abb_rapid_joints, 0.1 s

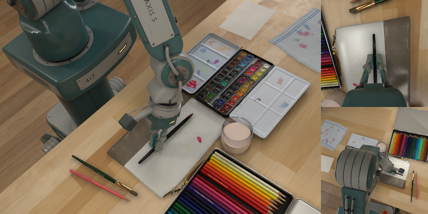R joints -1 35 129 -57 30 -26, 391 -76 19, -1 -42 -91, -99 14 -5, 6. Camera 662 -284 628, -43 39 -81, 79 61 -13
MoveAbsJ [-1.3,34.8,129.2,-57.4,30.1,-26.3], vmax, fine, tool0;
g_MoveTo 6.2;

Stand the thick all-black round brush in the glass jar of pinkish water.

MoveAbsJ [-1.2,34.3,129.2,-56.7,30.4,-27.2], vmax, fine, tool0;
g_MoveTo 0.0;
